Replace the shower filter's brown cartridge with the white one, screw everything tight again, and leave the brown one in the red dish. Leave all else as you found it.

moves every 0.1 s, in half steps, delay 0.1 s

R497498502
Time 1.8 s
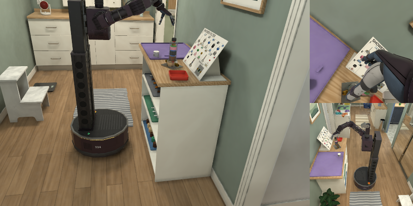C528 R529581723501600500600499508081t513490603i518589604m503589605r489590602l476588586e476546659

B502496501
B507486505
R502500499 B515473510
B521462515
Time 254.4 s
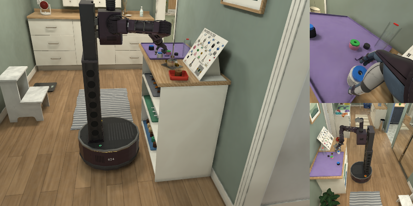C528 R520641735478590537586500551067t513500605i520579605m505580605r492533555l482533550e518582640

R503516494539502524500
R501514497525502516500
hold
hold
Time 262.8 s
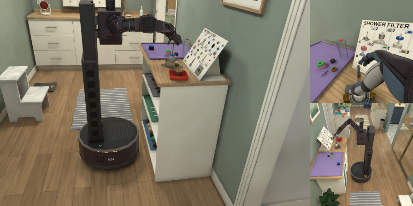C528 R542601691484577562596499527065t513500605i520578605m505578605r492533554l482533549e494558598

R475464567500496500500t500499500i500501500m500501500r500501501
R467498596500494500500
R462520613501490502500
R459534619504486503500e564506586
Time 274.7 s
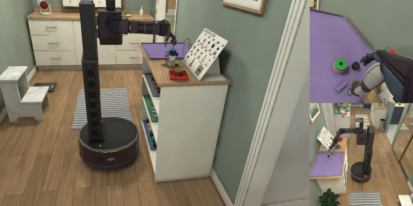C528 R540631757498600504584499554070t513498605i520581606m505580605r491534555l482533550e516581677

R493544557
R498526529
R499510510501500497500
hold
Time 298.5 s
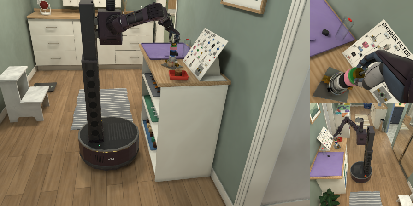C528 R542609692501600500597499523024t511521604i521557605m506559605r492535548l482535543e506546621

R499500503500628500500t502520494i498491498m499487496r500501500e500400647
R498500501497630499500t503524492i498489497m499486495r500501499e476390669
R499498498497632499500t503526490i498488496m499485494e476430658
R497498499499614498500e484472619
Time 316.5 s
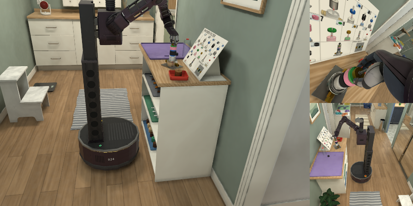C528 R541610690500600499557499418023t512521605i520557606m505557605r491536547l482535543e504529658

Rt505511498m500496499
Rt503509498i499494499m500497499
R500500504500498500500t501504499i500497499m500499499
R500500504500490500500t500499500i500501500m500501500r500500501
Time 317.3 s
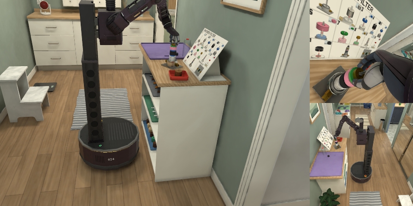C528 R542610691500600499591499458034t512516605i520563606m504563605r491536548l482535543e503528646

R496500500500370500500t500497500i500503500m501503500r500500504l500499503e515590338
R499500498502372499500r500498505l500498504e499590354
R500498500501384497500r500498503l500499503
R499498503501394497500r500499503
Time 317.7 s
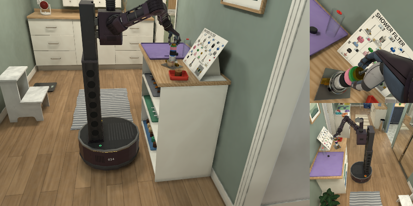C528 R542610691500600500591500542041t512513605i520566606m505566605r492534553l482533548e503542619

R499498503502402499500
R501498502502408499500l500500501e499554462
R502498499502410499500r500500501e512582468
R499500498500406500500e523600485
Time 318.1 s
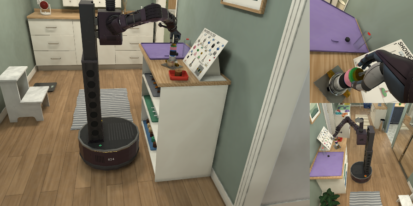C528 R542609693501600500547499588041t512513605i520566606m505566605r492534555l482533550e503553612

R499500498500394500500e530590508
R500500500500382500500t500506500i500494500m500495500
R499500503501372502500
R497500504501384502500t500512500i500488500m500488500e542506580
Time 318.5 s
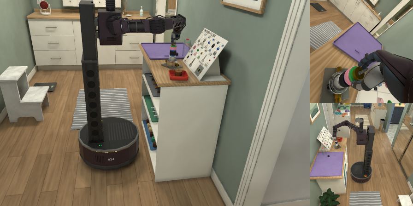C528 R541609692500600501472499596033t512516605i520562606m505562605r492534555l482533550e510567618

R497500504500430500500t501511498i499494499m500495499l501500500e524480555
Rt502525491i498488496m499488495r500500498l501501498
R497498499499498498500t505541478i497480491m499481490
R497498499500516500500m499482491r500500497
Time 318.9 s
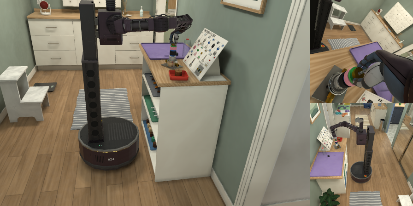C528 R541610693500600502445498584023t512522604i519558605m505558605r492534554l482534548e513565624

R497498502497562499500i498478492m500480491l500500498e478484457
R497498502497602499500t505537481i498479492m500481491r500500498
R495498503500616500500t505533485i498482494m500484493r500500498l500500498e455456436
R496498505502614499500t506526490i497486496m498487495r500500498l500500498e456434458
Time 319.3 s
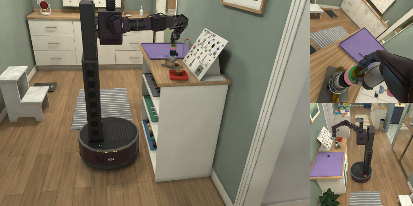C528 R542610692500600500498500600022t509523604i521557605m507558605r492534552l482534546e507560614

R496498505502604499500t507518494i498491498m498491497r500500498
R497498504502592499500t506513497i498494499m499494498r500500498l500501498
R497498504500588500500t505509498i499495499m499495499r500500498e486450512
R496500505500592500500t504508498i499496499m500496499r500501498l500501498e504492511
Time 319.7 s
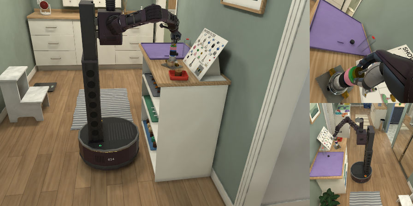C528 R542610692501600500561499580024t511521604i520558605m505558605r492534549l482534544e502547613

R498498505499598498500t504511498i499494499m500495499e519512522
R500498504499608498500t505517496i498492498m500493498
R498498505499618498500t506525492i498487497m500489496r500501499e531472579
R497500506499626498500t505527490i498486496m500488495e520432617
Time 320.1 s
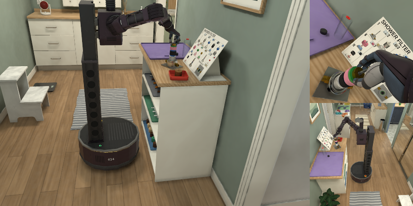C528 R542610691500600500598500519023t512521604i520557605m505557605r492535548l482535543e506546622

R497500506497630499500t505525491i498487496m500489496e498400652
R498500505497630499500t506522492i498488496e477398671
R500500504497630499500t507520494i498490497m499490497e478438654
R500498504497606499500t504511497i499494498m500495498e487478613
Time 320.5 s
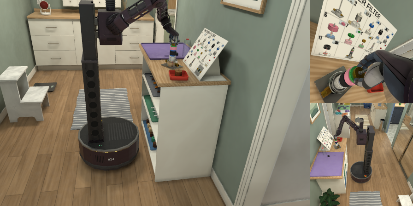C528 R541610690500600500576500435023t511522604i520558605m505558605r492536547l482535543e504529652

R500498504497558499500t500501500i500499500m500499500
R499498503497496499500t499498500i500501500m501502500
R499498503500432500500t500496500i500503500m501504500
R499498503500390500500t500492500i500508500m501508500r500500501l500500501
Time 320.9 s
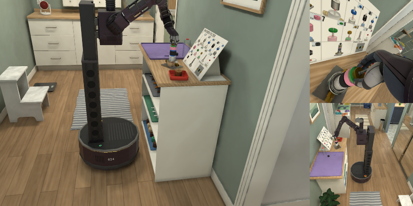C528 R542610690500600499573499431028t511519604i520560605m505561605r492536547l482535543e503528655

R497500502500374500500t501492500m500508500r500500503l500499503e503524375
R494500501500368500500t502495500i500504500m500504500r500499503e516574340
R497500499500370500500m499500500r500499505l501499504e509594337
R501498497501378497500m500498500l500500503
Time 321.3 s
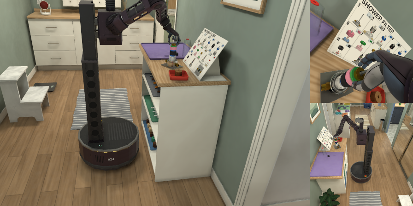C528 R542610692500600499599500513041t512513604i520566605m505567605r492535551l482534546e505538627

R499498498501392497500
R497498502500402500500r500500502
R499500503500408500500l500500501e494544457
R503500501502410499500r500499502l501499502e506572462
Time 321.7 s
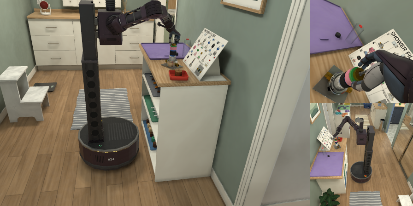C528 R542610693501600500561499579040t512513604i520566605m505565605r492534554l481534548e502546614

R502500499503410501500e517594472
R501500497501404502500e525604491
R499502498500392500500
R498502501500382500500t500510500i500495500m500495500
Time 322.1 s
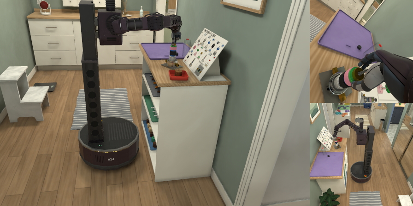C528 R542610692500600501507499600040t512513604i520566605m505565605r492533555l482533550e507565612

R497500504500376500500e545518576
R497500504500398500500t500511500i500488500m500489500e537492574
R497498504500446500500t501513497i499492499m500492498r500500499l500500499e517480543
Rt502526490i498487496m499487495r500500498l500500498
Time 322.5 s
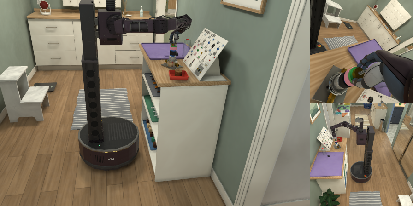C528 R541610693499600502445498583025t514520605i520557606m506558606r492533555l482533550e513566624

R498500501t504541478i497482492m499482490r500500497
R499500503499502498500t503538480i498483493m499483491l501500498
Rt503539480i498480493m499480491r500500498l501500498
Rt502537481i498481493r500500498
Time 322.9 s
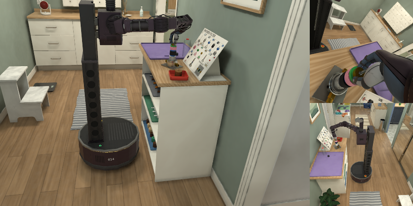C528 R541610692500600502445498583022t515523604i519557605m504557605r492533552l483533547e513565624

Rt502533484i498483494m500482492r500500498l500500498
R500498504t500528488i499486496m502486495r500500498l500500498
R500498504500506500500t499521493i500490498m503490497r500500498
R499498503499538498500t497516495i500493499m502493498r500500498l500500498e486488471
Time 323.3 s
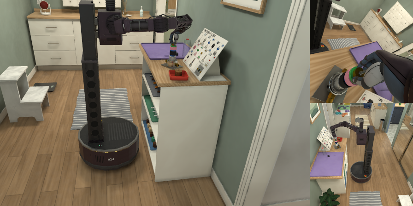C528 R541610693499600502446498584022t515522604i520557605m504557605r492533550l482533545e513565624

R497498504497576499500t496513497i499495499m501494498l500501498
R497500504500596500500t497510497i499497499m500495498r500501498e460468437
R499500503500600500500t498508498i499498499m500496498
R501500502500598500500t500509498m500496499l500501500
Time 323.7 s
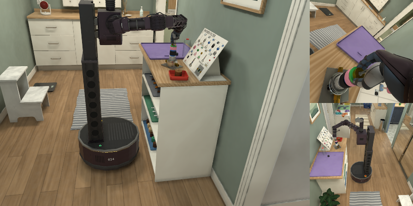C528 R541610693500600501501499600024t512521604i520557605m506558605r492534548l482534543e507559614

R502500503500598500500t501514497i499495499m500493498r499501500
R499498503502594499500t503524492i499490497m499488496r499502500
R497500504500590500500t504533486i498485495m499483493e490462506
R499500503500590500500t504532486e503490510
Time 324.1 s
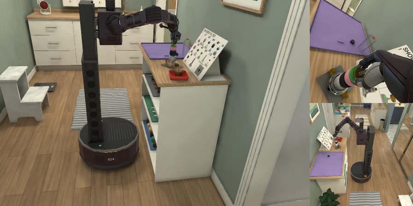C528 R542610692501600500560499580022t511522604i520556605m506558605r491536548l482535543e502549613

R502500503500596500500t504527490i498488497m499485495r500501499
R501500502502602499500t505525491i498489497l500501499
R501500502502604499500t505523492i498490497m499487496e522466568
R501500502500602500500t504517495i498492498m499490497r500501499e520452585
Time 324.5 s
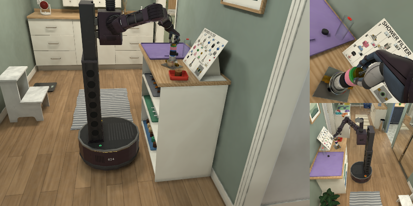C528 R542610691501600500597499524022t513522604i520556605m505558605r492536547l482535543e506546621

R499500503498600501500t502508498i499497499m500495498r500501498l500501498e509434607
R499500503498600501500t501505499i499499500m500496499r500500499l500500499e495424622
R499500503500600500500t501507499i500498500r500499501l500499501e482424632
R498500501499602498500t501512497i499495499m500493498e476436633
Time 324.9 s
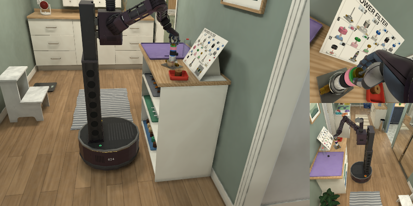C528 R542610691500600499586499449024t513521605i520557605m506558605r492536547l481535542e506532643

R500500500499602498500t502520494i499491498m499489497r500499502l501499502e484468614
R498500501500578500500t503525491i498489496m499487495
R498500501500538500500t503516495i499493498m499491497r500501499l500501500
Rt503514496i499494498
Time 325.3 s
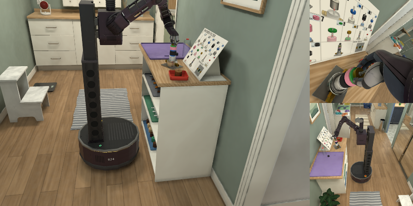C528 R542610690500600499557499418023t513522604i520556605m505558605r492536548l482535543e504529659

Rt503516496l500500499
Rt503521494i499492498m500489497
Rt502516496i499494499m500492498
R498500501500498500500t500504499i500498499m500497499
R498500501500486500500t500498500i500501500m500501500l500501501
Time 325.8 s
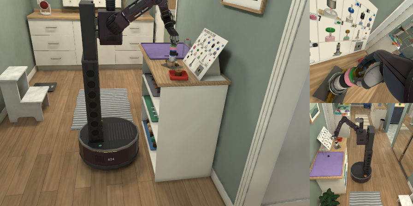C528 R542610690500600499557499418023t514522604i520556605m505558605r492537547l482535542e504529659

R498500501500444500500t500496500i500503500m500503500
R497500502500402500500t500494500i500506500m500506500r500500501l500500501e487484432
R495500503501380502500t499493500i500508500m500509500r500498503l500498502e498508389
R493500504501374502500t499494500m500509500r500497504l501497503e516560349
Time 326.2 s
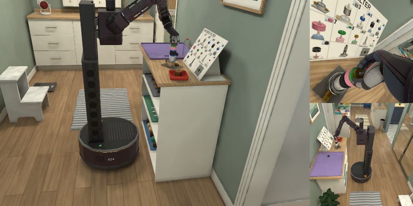C528 R542610691501600499587499451032t514516605i520561605m505561605r492537547l481535543e503528646

R497500502502374499500t499497500r500499503l501498504e516594333
R501498497502378499500t499507500i500496500m500493500r500499506l501499505
R499498498502388499500t500507500m500488500
R497498502502396499500t500506500
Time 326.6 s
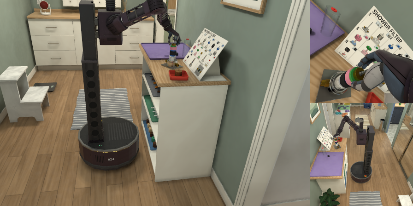C528 R542610691500600499594500534036t513515605i520563605m505565605r492534553l482533548e503542620

R498498501502422499500t500505500i500496500m500498500
Rt500504500i500496500m500500499
R498498501t500499500i500496500
Rt500511497i499496499m500491497
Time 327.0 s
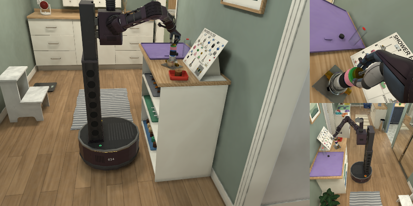C528 R542610692501600500571499571028t514520605i520558605m505562606r492534555l482533550e502545615

R499498503500502500500t502531487i498486496m500481493r500500498l500500498
Rt504539482i497483494m500479492
Rt503536483m500483493r500500497l501500498
R499498503t503537481i498483494m499482492l501500498
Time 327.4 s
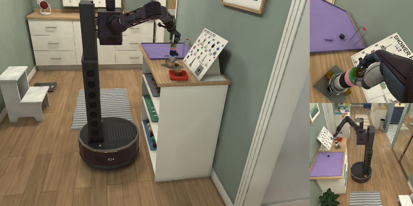C528 R542610692501600500571499570022t515522604i519556605m506558605r492534553l482533548e502545615

Rt501531486i498486496m499484494r500500498
R499498503500506500500t501529487i499487496m499485494r500500498l500500498e503508496
R499500503500538500500t500527489i498489497m500486495r500500498l500500498e509514504
R502500503500576500500t500522492i499492497m500489496r500500498
R502500503500596500500t500514496i499496499m500493498r500500498l500500498
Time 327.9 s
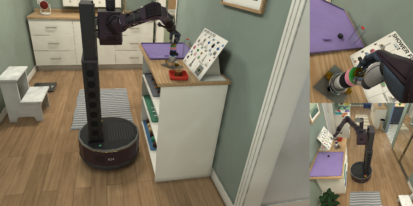C528 R542610692501600500582499558022t513523604i520556605m505558605r492534550l482533545e504546616

R502500503500602500500t500508498i499499499m500495498r500500498e522466572
R501500502500602500500l500501499e517454591
R501500502499602498500t503508498r499501499l500501499e505436612
R498500501497602499500t505514496i499496499m499492497e491426627
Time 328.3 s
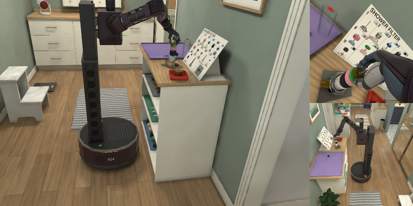C528 R542610691501600500600499492024t510521604i520557604m506559605r492534548l482533544e507538633

R498500501498602501500t507523492i499491498m499488496l500501500e479428635
R498498501500602500500t508535484i498484495m499481492r500502500e481454621
R497498499499594498500t510543475i497479492m499476488l500501500
R497498499499564498500t510540478i497481493m498477489r500501499l500501499
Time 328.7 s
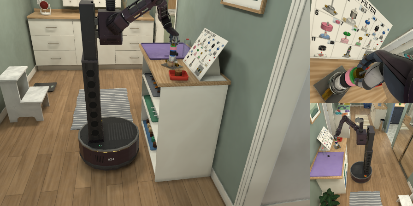C528 R542610691500600499572499430022t508523603i521556604m506559605r491535548l482534544e504529656

R497498499500486500500t513538479i497483493r500501499
R496498497m505481491
Rt514538479i496482493m506482492
hold
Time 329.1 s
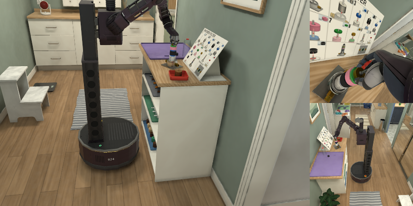C528 R541610690501600499571499429020t512524604i522557604m500556604r492536547l482535543e504529655

hold
R501500502t507534482i496482493m503484492
Rt507533484i496483494
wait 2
R501500502500498500500t506529487i496485495m503485493
R502498503500496500500t503513497i498494499m502494498
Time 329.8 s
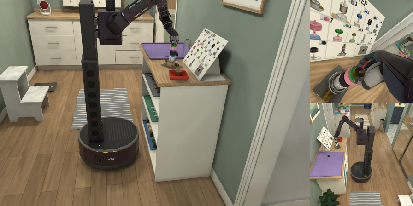C528 R541610690501600499571499429020t512524604i522557605m501556604r492536547l482535543e504529655

Rt500499500i500501500m500501500
R502496503t500497500i500503500m499503500
R502486503t500496500i500505500m499505500
R500470504i500502500m500502500r500499501l500499501e485480497
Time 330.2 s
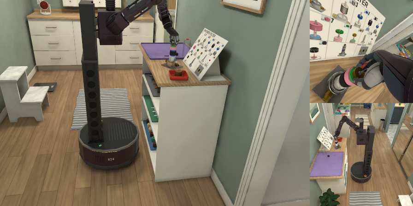C528 R542609690500600499572499430026t512520604i522559605m501559605r492536547l482535543e504528654

R499446503t501493500i500506500m501506500r500499502l500499502e474468494
R501430506500498500500t501492500i499506500m502506500r500498503l500499503e466460496
R513438532500492500500t501491500i498508500m503508500r500499506l501498503e479476516
R530460566500482500500i498504500m503505500r500499505l501499504e497500540
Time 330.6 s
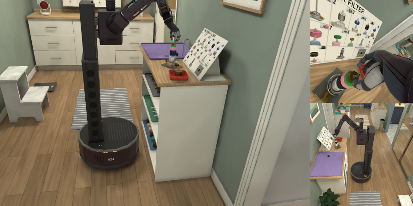C528 R543597692501600499573499432042t513512604i521567605m503566605r492534550l482534545e499522655

R549488596500462500500t500490500i499509500m502510500l500500503e518524552
R562508614500442500500t500495500i500504500m501505500r500500502e528542553
R564520622500426500500t500488500i500512500m501512500r500500502l500500501e539558545
R560526624502418499500t500496500i500504500m501504500l500500501e549578534
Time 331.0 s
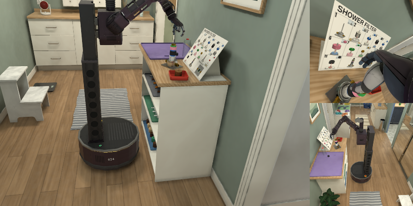C528 R553597711500600499589499455056t513505604i520573605m505574605r492534554l482534548e504530666

R562530623502416499500t500488499i499510500m501513500e552594531
R563534621503418498500i500507500m500509500
R561536617503426496500t500492500i500507500l501499501
R556534613503436496500i500504500e514612579
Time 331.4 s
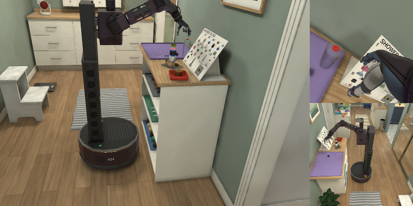C528 R566603736499600499599501510079t513494604i520585605m505586605r492534555l482533549e512548675

R546528594503458496500e499608588
R534524566501480497500e478586592
R518514536e476550564
R503506514501498497500
